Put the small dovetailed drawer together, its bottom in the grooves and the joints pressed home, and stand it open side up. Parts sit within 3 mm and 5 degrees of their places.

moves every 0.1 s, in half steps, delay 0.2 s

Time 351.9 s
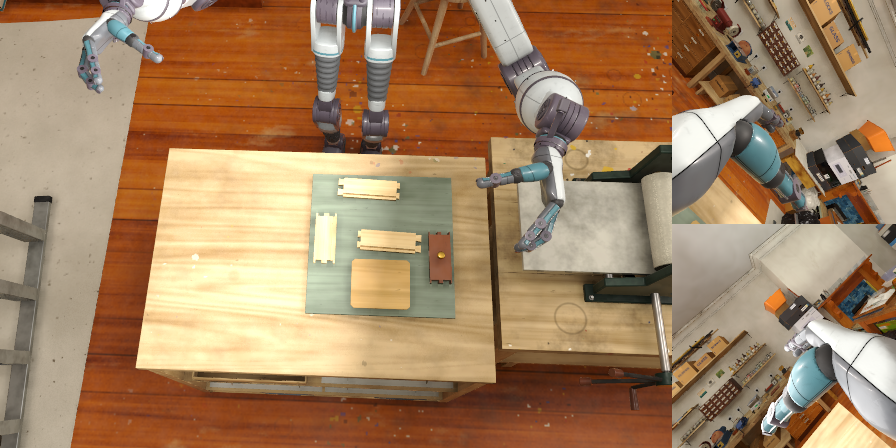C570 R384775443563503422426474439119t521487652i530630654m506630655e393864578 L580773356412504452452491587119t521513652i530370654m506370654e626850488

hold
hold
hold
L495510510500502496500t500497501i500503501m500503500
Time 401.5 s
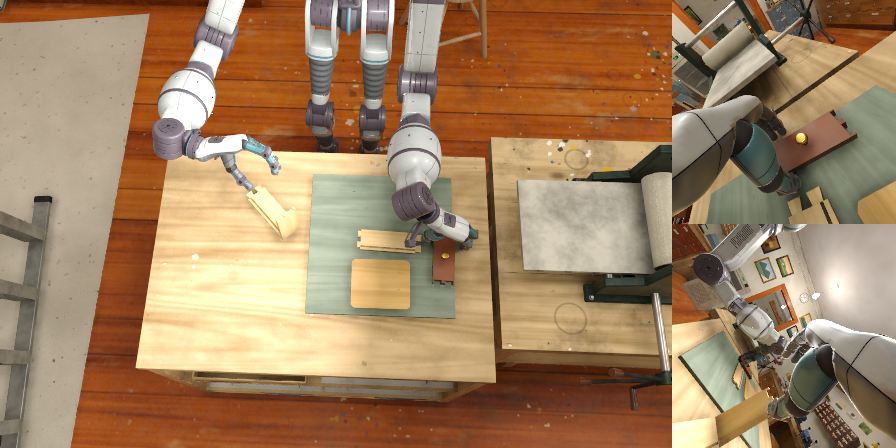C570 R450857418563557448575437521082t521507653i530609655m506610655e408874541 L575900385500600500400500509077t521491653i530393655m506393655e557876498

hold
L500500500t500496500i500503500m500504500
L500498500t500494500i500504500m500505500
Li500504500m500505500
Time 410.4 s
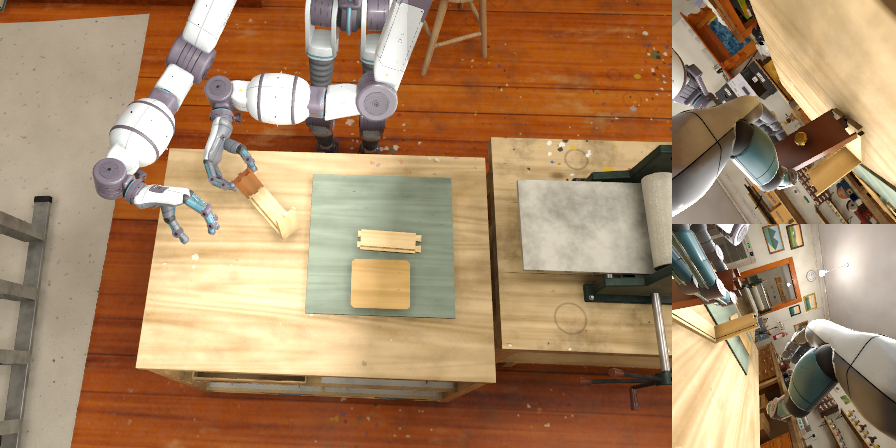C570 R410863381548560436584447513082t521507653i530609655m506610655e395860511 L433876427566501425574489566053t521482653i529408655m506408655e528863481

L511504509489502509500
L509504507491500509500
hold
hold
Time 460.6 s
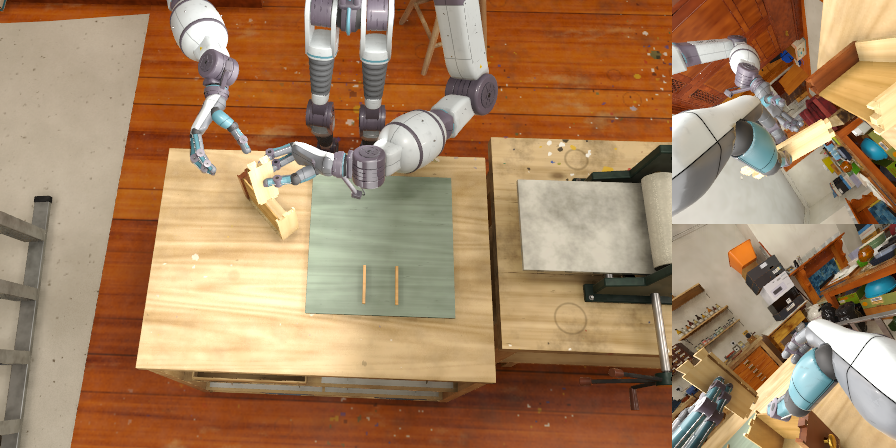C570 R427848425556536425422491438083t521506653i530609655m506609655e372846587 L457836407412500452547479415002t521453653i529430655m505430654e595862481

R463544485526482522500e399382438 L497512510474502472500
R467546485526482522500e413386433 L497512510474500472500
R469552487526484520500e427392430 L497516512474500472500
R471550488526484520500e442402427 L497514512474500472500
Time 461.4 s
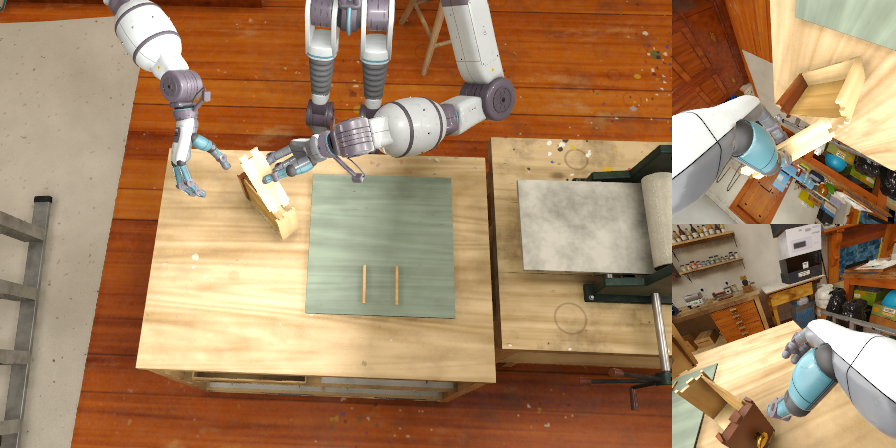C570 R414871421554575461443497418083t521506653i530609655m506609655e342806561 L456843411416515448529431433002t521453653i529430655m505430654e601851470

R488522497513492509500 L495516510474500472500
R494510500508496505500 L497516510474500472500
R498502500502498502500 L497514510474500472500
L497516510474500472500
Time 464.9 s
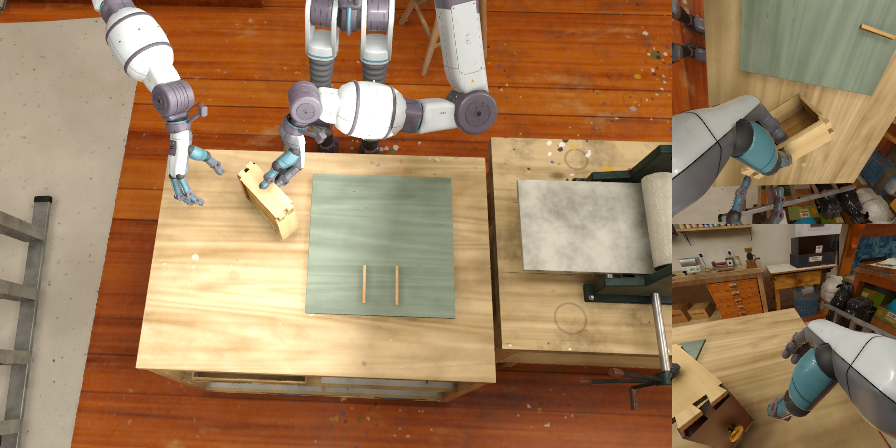C570 R411877420550582472449502414083t521506653i530609655m506609655e341804555 L452866415431529433475404485002t521453653i529430655m505430654e587848459

L500504500504500502500
L502504500504500502500
L500502500504500502500
L498502498502502502500e504504504
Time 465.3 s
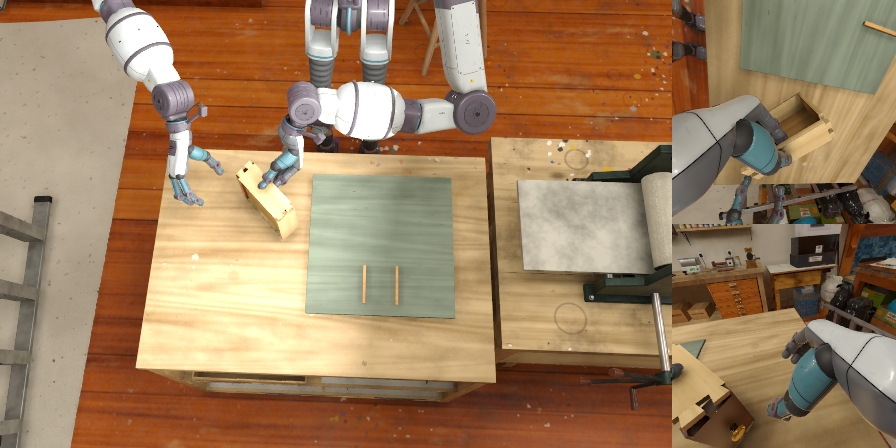C570 R411877420550582472449502414083t521506653i530609655m506609655e341804555 L452866415431529434476404483002t521453653i529430655m505430654e587848460

L498500494500506502500t505464483e506500502
L500500494500508502500
L500500494498508502500
L500506496494504505500
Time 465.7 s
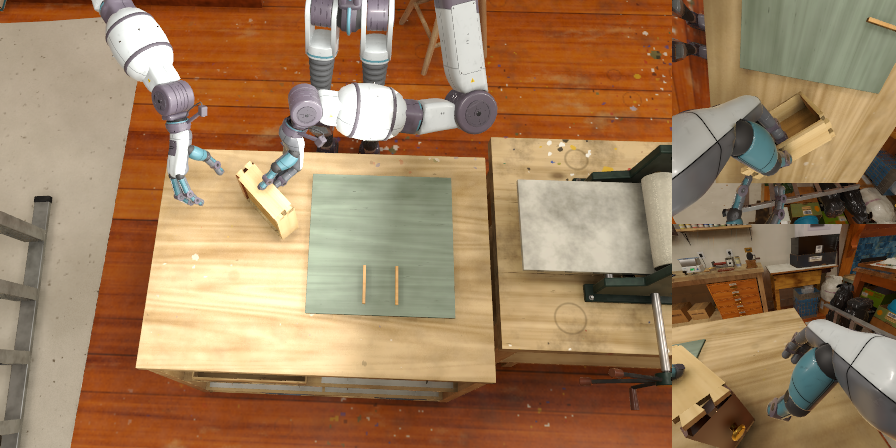C570 R411877420550582472449502414083t521506653i530609655m506609655e341804555 L451867415429529436477404483002t521453653i529430655m505430654e588848460

R500500500 L502508500489502511500
L502510502487502515500
L502510502487502517500
L502512502487500515500
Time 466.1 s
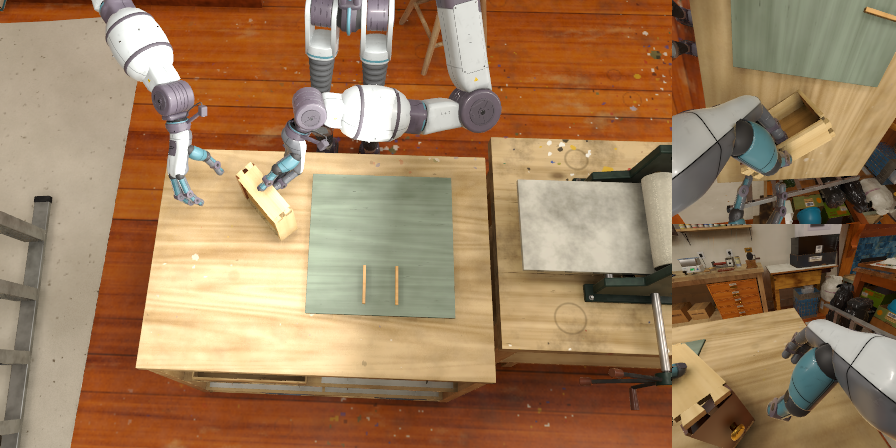C570 R411877420550582472449502414083t521506653i530609655m506609655e341804555 L451868414426521437482402488002t521453653i529430655m505430654e593850463

L502512502489500515500
L502510504491500513500
L502508504491500509500
hold
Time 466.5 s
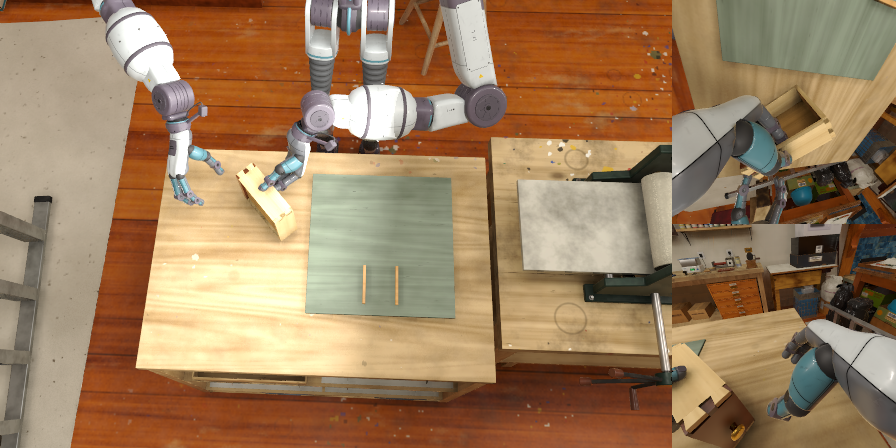C570 R411877420550582472449502414083t521506653i530609655m506609655e341804555 L451869414424507436493400497002t521453653i529430655m505430654e597853470

hold
hold
L500504500
L500508500
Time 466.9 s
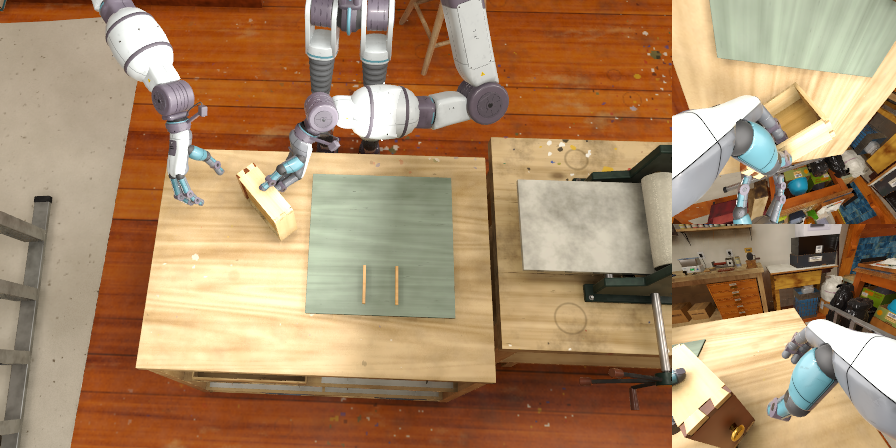C570 R411877420550582472449502414083t521506653i530609655m506609655e341804555 L452870415424503435496400500002t521453653i529430655m505430654e598854471

L500510500
L500510500
L500510500
hold
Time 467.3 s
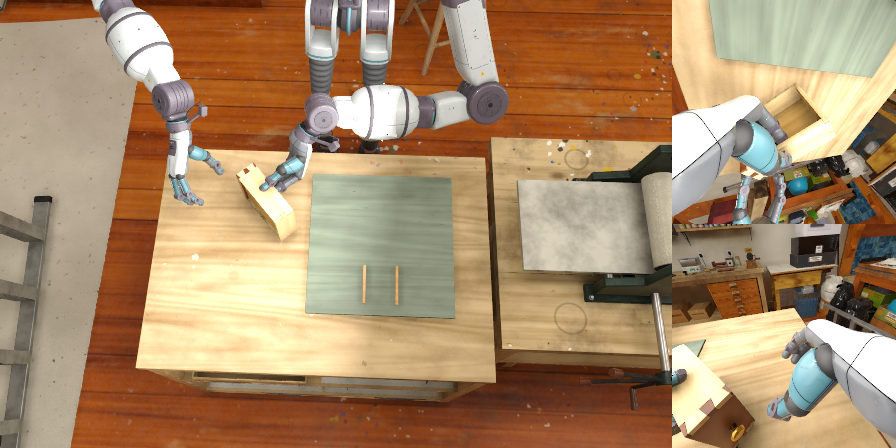C570 R411877420550582472449502414083t521506653i530609655m506609655e341804555 L452870415424503435496400500002t521453653i529430655m505430654e598854472

L500504500
L500498500
L498496500
L498494500
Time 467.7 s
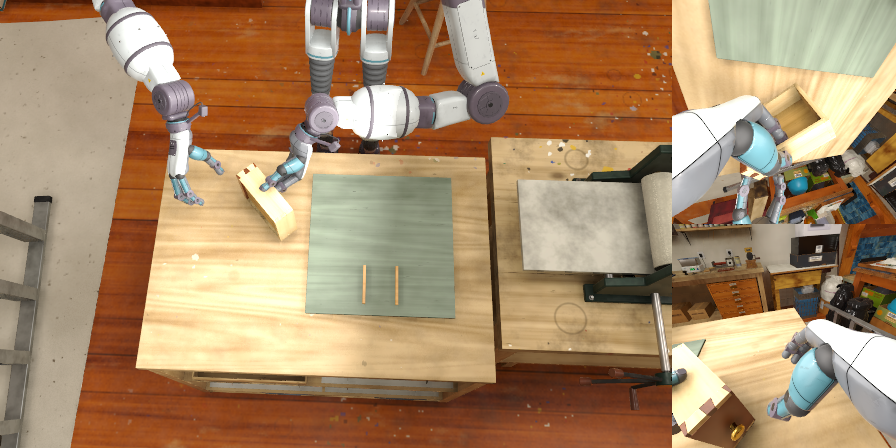C570 R411877420550582472449502414083t521506653i530609655m506609655e341804555 L452870415424503435496400500002t521453653i529430655m505430654e598854472

L500494500
hold
hold
hold
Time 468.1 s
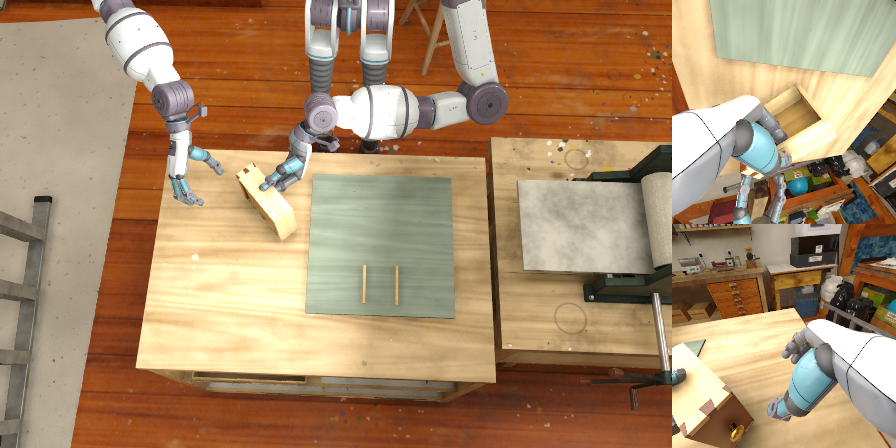C570 R411877420550582472449502414083t521506653i530609655m506609655e341804555 L451870415424503435496400500002t521453653i529430655m505430654e598854471

hold
L500494500
L500486500502500500500
L504478500502498500500e498498496
L510472499504496498500e498496496
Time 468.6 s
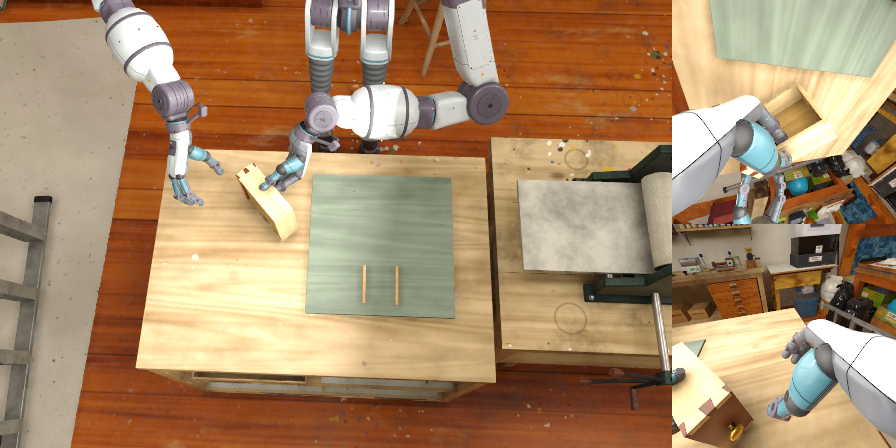C570 R411877420550582472449502414083t521506653i530609655m506609655e341804555 L452869415424504436496400499002t521453653i529430655m505430654e598854470

L524472498510490497500
L539474495514482495500
L553486494519476491500
L561490491523474490500
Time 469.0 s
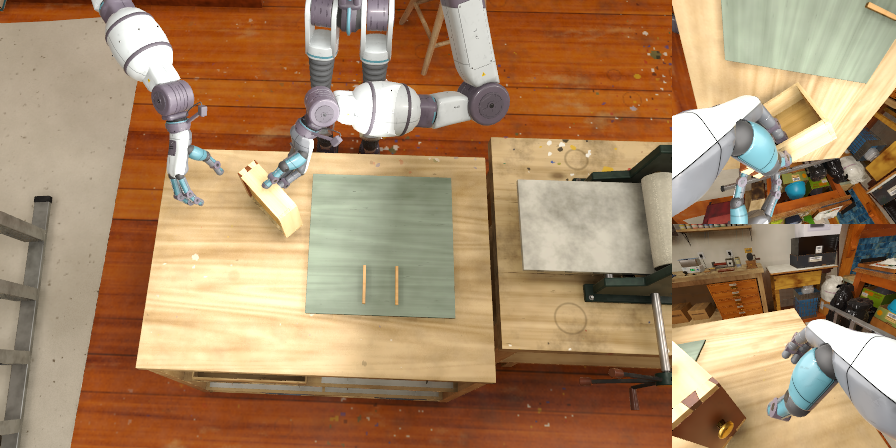C570 R411877420550582472449502414083t521506653i530609655m506609655e341804555 L457863414429510431494400492002t521453653i529430655m505430654e598852469

L565492491525472488500
L567494489527470488500
L565494491527470488500e495498492
L565492489525470488500e493498491
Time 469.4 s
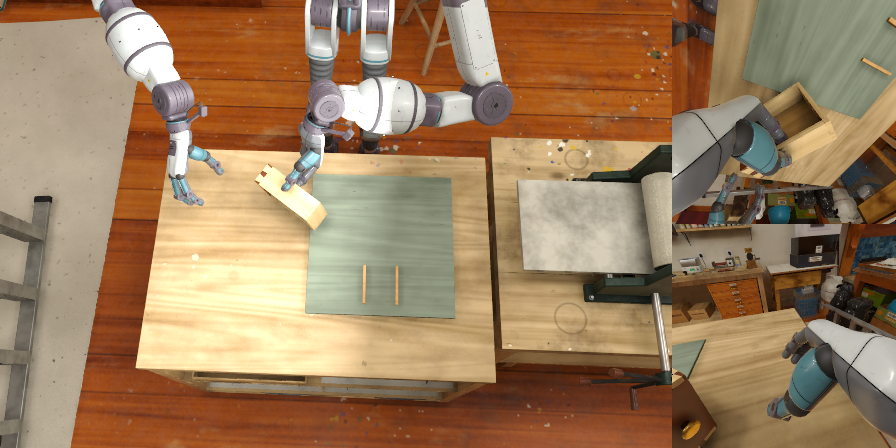C570 R411877420550582472449502414083t521506653i530609655m506609655e341804555 L471863412445528422489404474003t521453653i529430655m505429654e599850467

L563496489525470488500e491496489
L565494487525470488500e493492487
L565494487527470488500e493492487
L565494487527468488500e495488486
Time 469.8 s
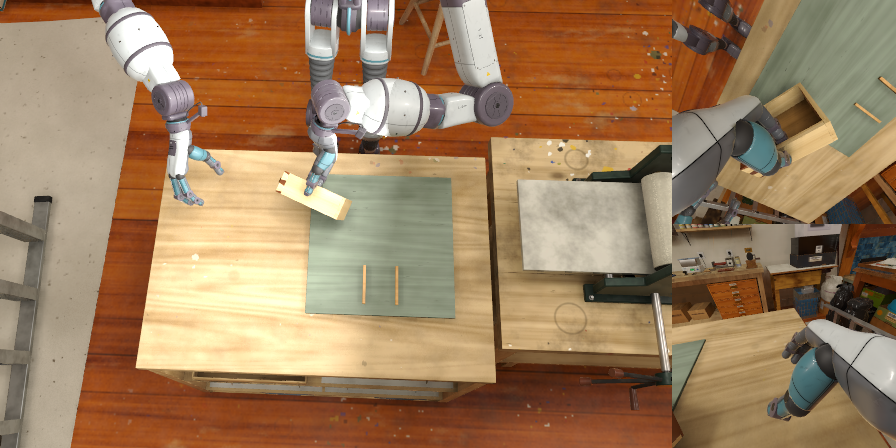C570 R411877420550582472449502414083t521506653i530609655m506609655e341804555 L485862409464546419489412455003t521453653i529430655m505429654e598849466

L565494485527468488500e506468470
L565496485527470488500e521448460
L562500481527474488500e526442456
L554504478529476488500e517446461
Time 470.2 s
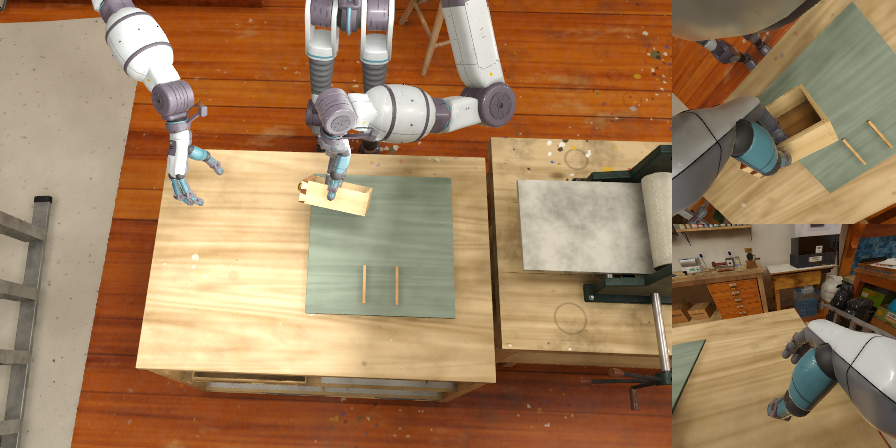C570 R411877420550582472449502414083t521506653i530609655m506609655e341804555 L500862407486563424493423437003t520452653i529430655m505429654e600843460

L540514471533482491500e507450462
L525520466537488495500e499450462
L511530459538494497500i500527487m502514493e493448457
L504536456540498499500e486444453
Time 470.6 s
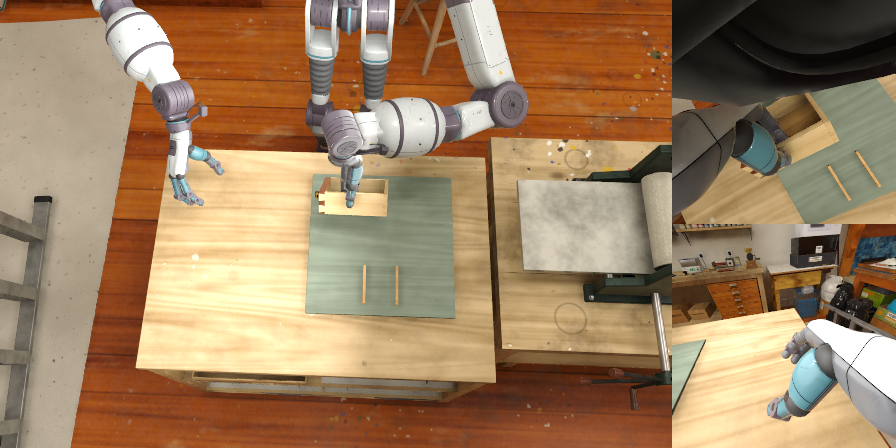C570 R411877420550582472449502414083t521506653i530609655m506609655e341804555 L509865402500579439498439421003t520452653i529430655m505428654e603832453

L502540456540500501500e480442452
L501542458540500501500e472446456
L501544462538500501500e463450457
L501548464538500501500e455458460
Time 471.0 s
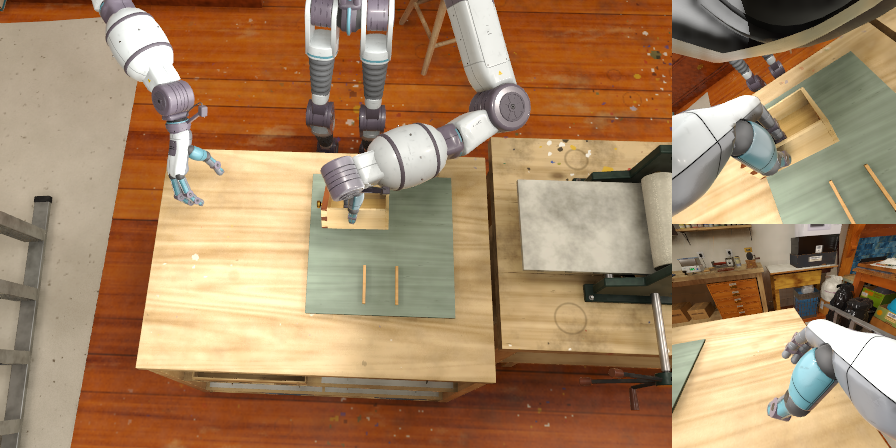C570 R411877420550582472449502414083t521506653i530609655m506609655e341804555 L509875394501593464498464407003t520452653i528430655m506428654e598821443

L500548470534500501500e450476472
L502542476528500500500e450486478
L501536484522500500500e455486482
L501532488518500499500e461494487
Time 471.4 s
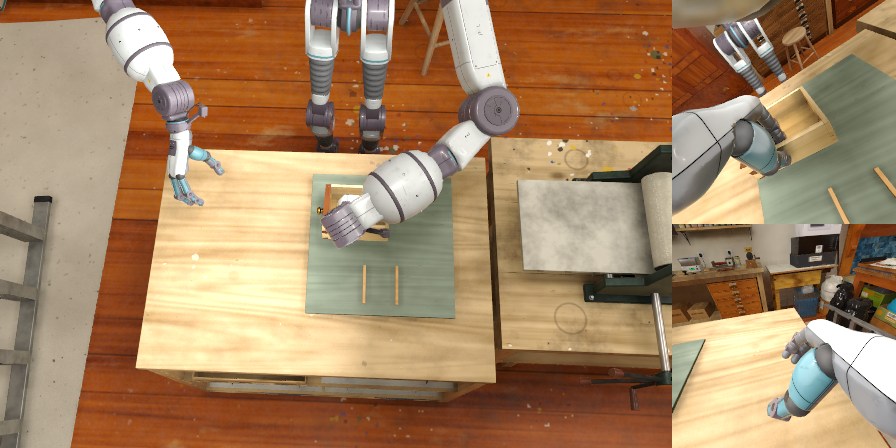C570 R411877420550582472449502414083t521506653i530609655m506609655e341804555 L509885388501599488498488401003t520452653i528430655m506429654e588815437

L501528490512500499500e464502493
L498526494510500499500e468508497
L498516494506500498500
L500516498504500500500
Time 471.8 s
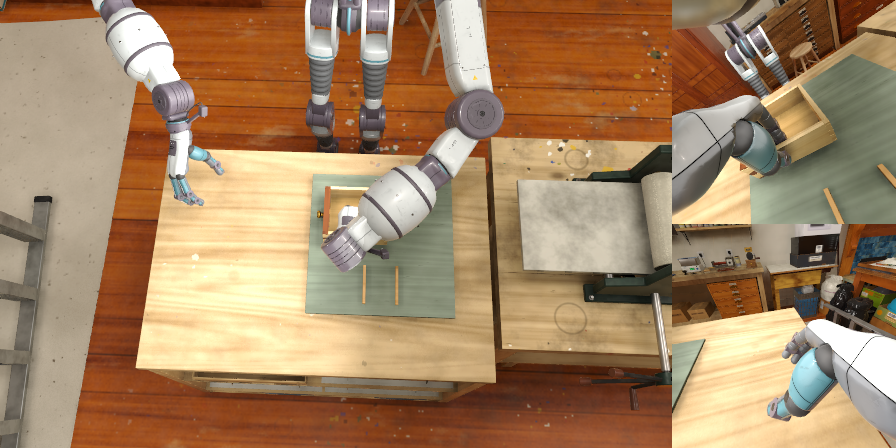C570 R411877420550582472449502414083t521506653i530609655m506609655e341804555 L509891386501600500498500400002t520453653i527431655m507429654e580815435

L502510498502500500500
L500506500
hold
L500500500500500500500
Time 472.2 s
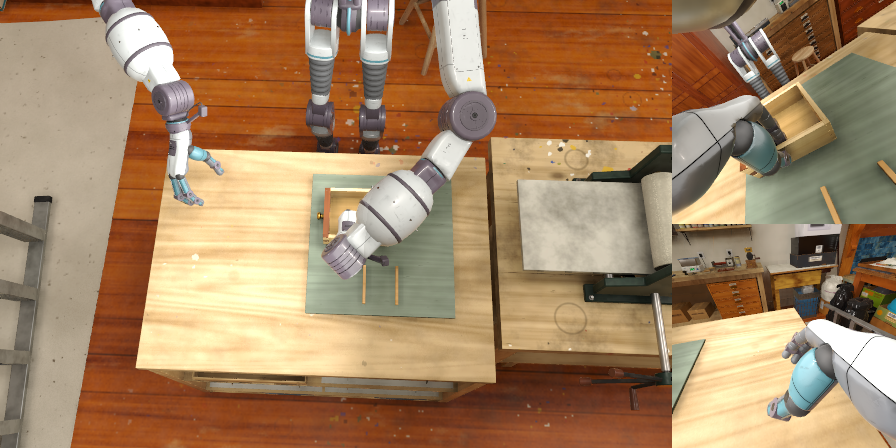C570 R411877420550582472449502414083t521506653i530609655m506609655e341804555 L509894386501600503498503400002t520453653i527431655m507430654e577816435

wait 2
L500500500
L500502500
L500504500
L500506500
hold
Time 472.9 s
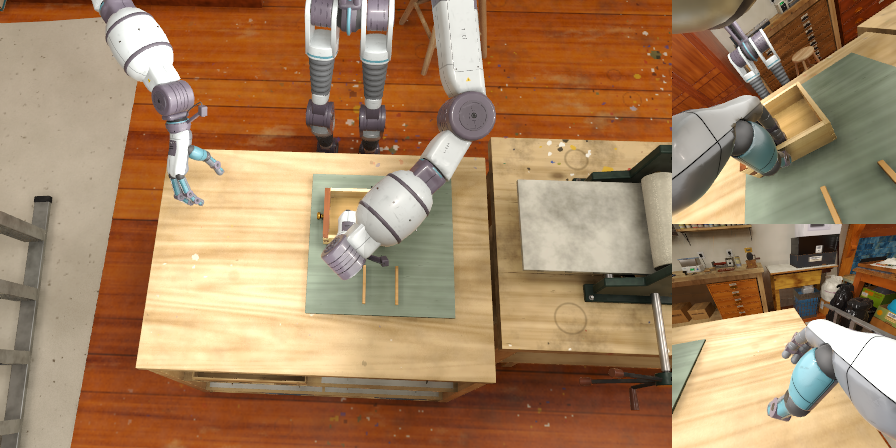C570 R411877420550582472449502414083t521506653i530609655m506609655e341804555 L509894386501600503498503400002t520453653i527431654m507430654e577816435

hold
Lt504481493i501514495m500506497
Lt500499500i500501500m500501500
Lt500501500i500499500m500499500
hold
Lt500500499i500499500m500499500
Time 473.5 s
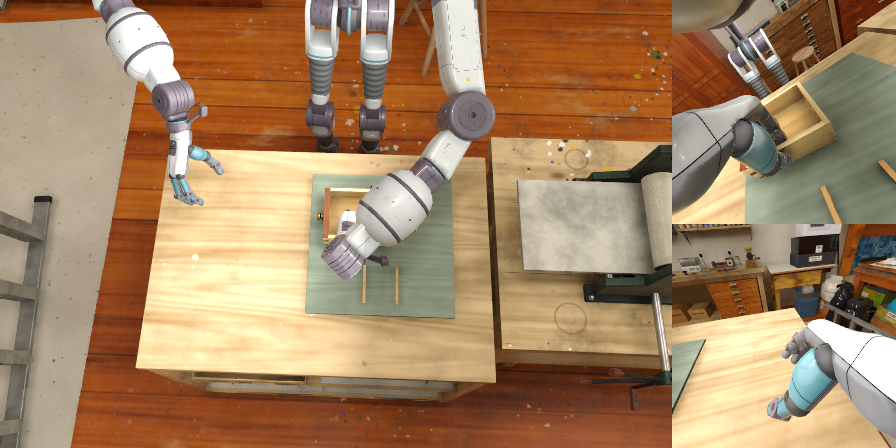C570 R411877420550582472449502414083t521506653i530609655m506609655e341804555 L509894386501600503498503400006t520455653i528430655m506429654e577816435

Li500499500m500499500
Lt500504500i499495500m500495500
Lt501509500i501491499m500490500
Lt501512500i502488499m500487500
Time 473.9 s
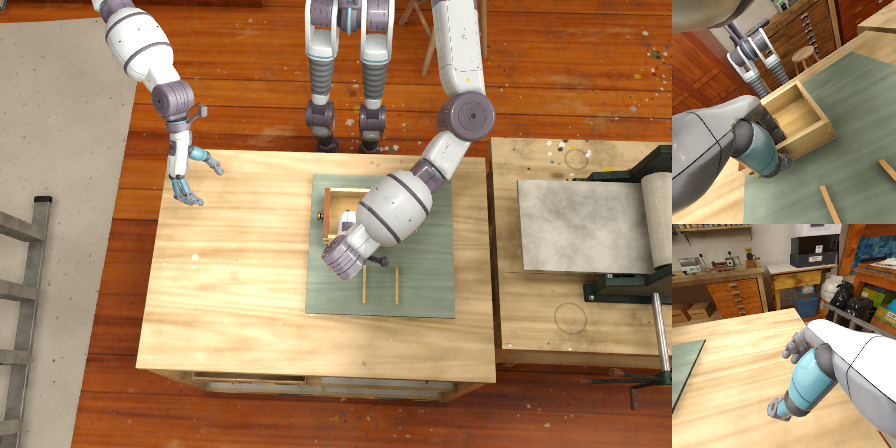C570 R411877420550582472449502414083t521506653i530609655m506609655e341804555 L509895386501600503498503400009t520456653i527427655m506427654e577816435

Lt501512500i502489500m500488501
Lt501511500i501489500m499489500
Lm499493500
Lm500497500
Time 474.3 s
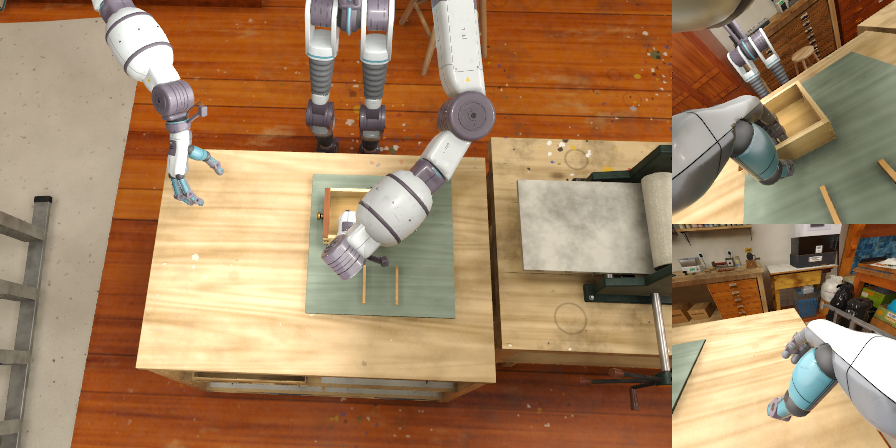C570 R411877420550582472449502414083t521506653i530609655m506609655e341804555 L509895386501600503498503400037t521470653i529414654m506412654e577816435

hold
Lm500501500
hold
L500496500
L500486500
L500472500e509482493
